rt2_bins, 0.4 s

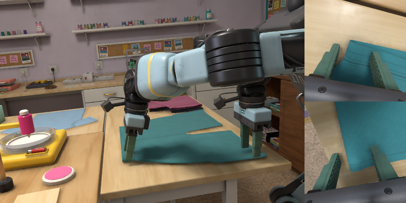R 318 143 791, 2 0 -100, 23 -97 1, 50. L 664 130 790, 25 6 -97, 25 -97 0, 50. Base. Camera 505 812 1099, 11 -97 -23, -99 -9 -9

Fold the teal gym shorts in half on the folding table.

0 128 128 121 128 128 128 140 131 128 121 128 128 128 139 128 128 128
